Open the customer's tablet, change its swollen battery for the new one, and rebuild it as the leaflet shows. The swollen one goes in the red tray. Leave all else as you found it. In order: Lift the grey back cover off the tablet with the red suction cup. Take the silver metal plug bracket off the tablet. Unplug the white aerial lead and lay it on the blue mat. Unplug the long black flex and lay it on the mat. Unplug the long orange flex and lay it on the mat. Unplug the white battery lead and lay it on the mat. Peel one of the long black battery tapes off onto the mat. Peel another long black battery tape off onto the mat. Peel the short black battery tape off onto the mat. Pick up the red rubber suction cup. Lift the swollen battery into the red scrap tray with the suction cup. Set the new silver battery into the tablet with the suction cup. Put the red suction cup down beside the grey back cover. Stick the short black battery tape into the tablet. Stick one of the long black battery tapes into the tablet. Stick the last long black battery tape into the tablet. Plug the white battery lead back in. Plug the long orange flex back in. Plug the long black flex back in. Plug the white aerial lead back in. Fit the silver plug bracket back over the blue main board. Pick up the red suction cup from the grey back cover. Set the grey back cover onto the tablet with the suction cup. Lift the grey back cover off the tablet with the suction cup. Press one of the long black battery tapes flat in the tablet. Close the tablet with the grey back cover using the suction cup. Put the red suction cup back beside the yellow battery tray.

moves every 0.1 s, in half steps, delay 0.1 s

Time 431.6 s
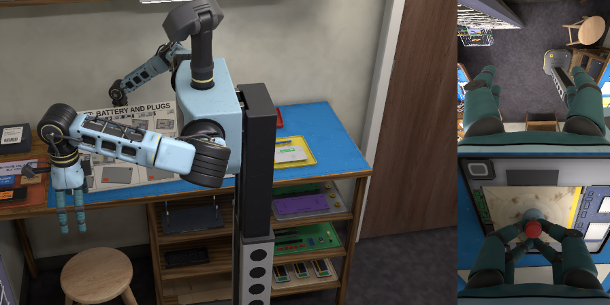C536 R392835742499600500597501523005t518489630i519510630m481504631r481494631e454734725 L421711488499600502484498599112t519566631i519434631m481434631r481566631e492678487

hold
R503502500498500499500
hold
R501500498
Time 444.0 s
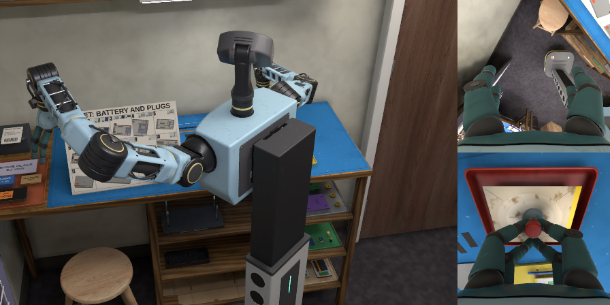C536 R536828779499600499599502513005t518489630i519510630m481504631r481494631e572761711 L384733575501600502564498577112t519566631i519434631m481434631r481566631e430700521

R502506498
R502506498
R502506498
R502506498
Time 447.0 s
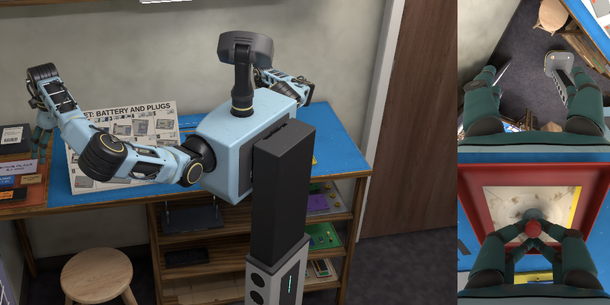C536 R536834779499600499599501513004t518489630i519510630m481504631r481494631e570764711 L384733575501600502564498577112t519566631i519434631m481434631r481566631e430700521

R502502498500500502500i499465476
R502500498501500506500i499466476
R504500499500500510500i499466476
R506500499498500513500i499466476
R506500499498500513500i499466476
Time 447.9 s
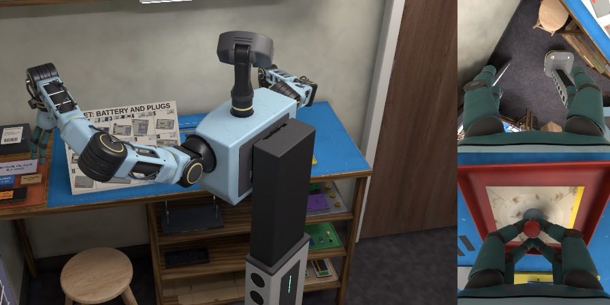C536 R536834779488599499598512513005t518489630i519509629m481504631r481494631e573764710 L384733575501600502564498577112t519566631i519434631m481434631r481566631e430700521

R506500499499500515500i498467477
R506502499499500515500i498467477
R506500499498500513500i498467477
R506500499498500513500i498467477
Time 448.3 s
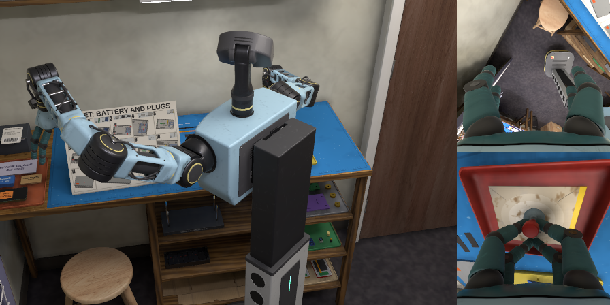C536 R537834779480598498597520513004t518488630i519509629m481504631r481494631e574764709 L384733575501600502564498577112t519566631i519434631m481434631r481566631e430700521

R506500499498500513500i498468478
R506502499499500515500i498468478
R506500499499500515500t500523487i498468478
R506500499499500515500i498468478
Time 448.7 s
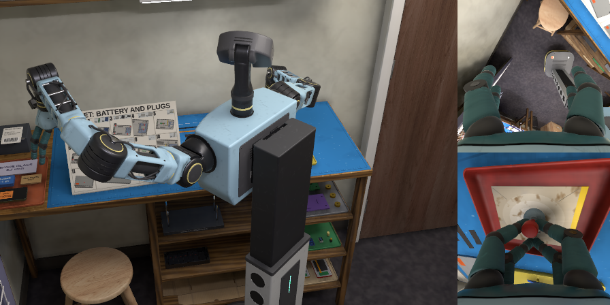C536 R537834779473596498595527513004t518488631i519509629m481504631r481494631e575764709 L384733575501600502564498577112t519566631i519434631m481434631r481566631e430700521

R506502499499500515500i498468478
R506502499499500515500i498469479
R505500497499500515500i498469479
R505500497499500515500t501524487i498469480
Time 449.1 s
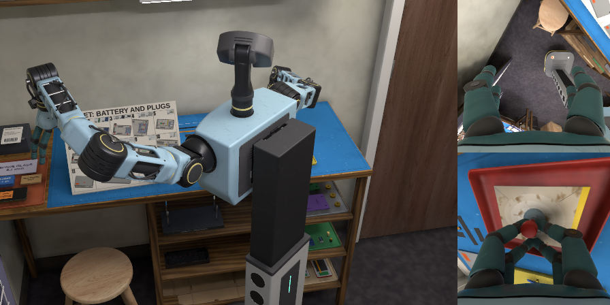C536 R538833779465594497593535513004t518488631i519508628m481504631r481494631e575764708 L384733575501600502564498577112t519566631i519434631m481434631r481566631e430700521

R505502497499500515500i498469480
R506502499497500515500i498470480
R506502499497500515500t500524486i498470480
R504502497498500513500i498470480
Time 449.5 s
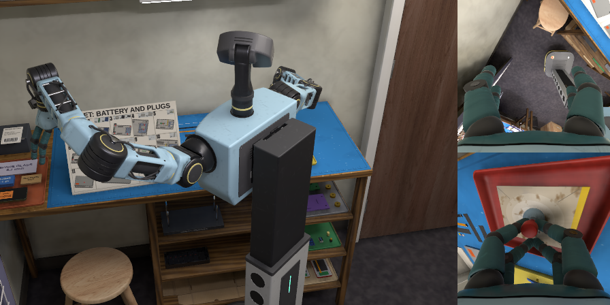C536 R539833779459591497590541513004t519488630i519508628m481504631r481494631e575765708 L384733575501600502564498577112t519566631i519434631m481434631r481566631e430700521

Rt499524487i499470480
R502502498499500504500i499470480
Ri499470480
Ri499470481
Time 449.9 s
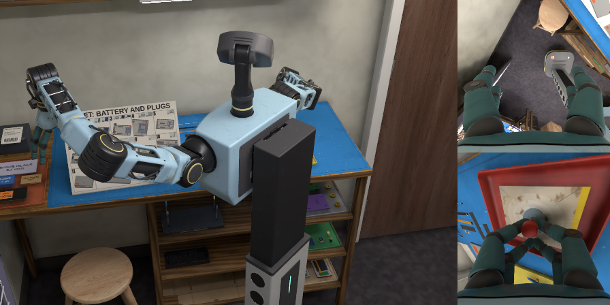C536 R539833779455589496588545513004t519488630i519508628m481504631r481494631e575765708 L384733575501600502564498577112t519566631i519434631m481434631r481566631e430700521

Ri499470481
Ri499470481
Ri499470481
Ri499470481
Ri499470481
R502498500500500500500i499470481
R502498498i499470481
Rt500525486i499470481
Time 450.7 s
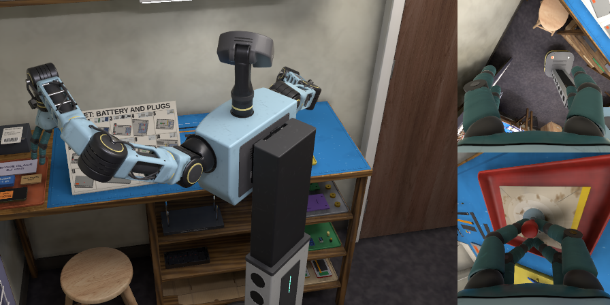C536 R539832780455589496588545513004t519488630i519508629m481504631r481494631e575765708 L384733575501600502564498577112t519566631i519434631m481434631r481566631e430700521

R499496496i499470481
R499494496i499470481
R500492498i499469480
R500490498
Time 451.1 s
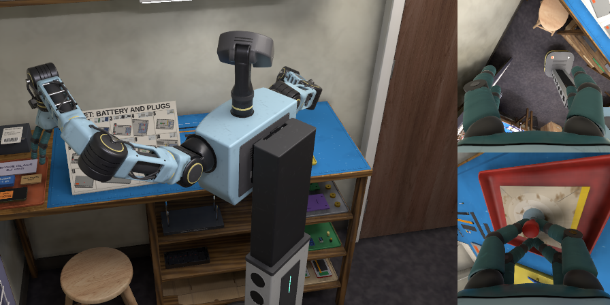C536 R539832779455589496588545512004t519489630i519509630m481504631r481494631e576765708 L384733575501600502564498577112t519566631i519434631m481434631r481566631e430700521

Rt500523487i499468479
Ri499467478
hold
hold
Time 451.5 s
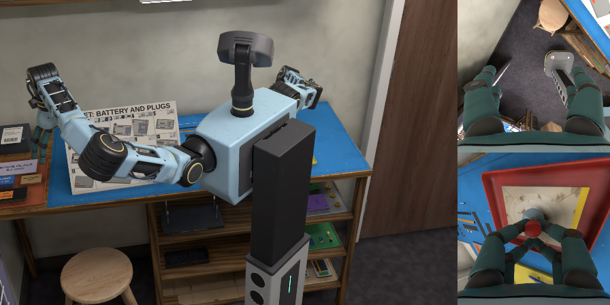C536 R539831780455589496588545512004t519490630i519510630m481504631r481494631e576764708 L384733575501600502564498577112t519566631i519434631m481434631r481566631e430700521

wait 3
R499486496498502492500
R499474494499504484500
R496460493499506474500
R496454493498508468500
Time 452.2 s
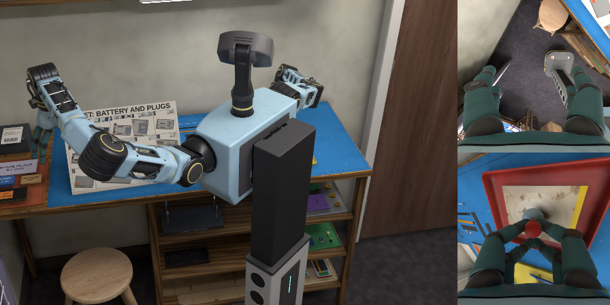C536 R539828779461592496592539511004t519490630i519510630m481504631r481494631e578762708 L384733575501600502564498577112t519566631i519434631m481434631r481566631e430700521

R494452491497508464500
R496452489496510462500
R496458482498516468500
R501464475499524476500
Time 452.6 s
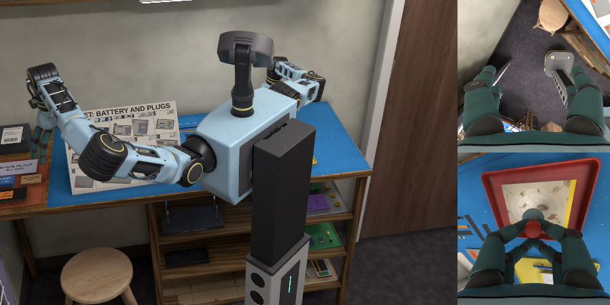C536 R538822778481598496598519504004t519490630i519510630m481504631r481494631e579757709 L384733575501600502564498577112t519566631i519434631m481434631r481566631e430700521

R504472469499532484500
R505478462498538488500
R504482460498540492500
R504484458498540492500
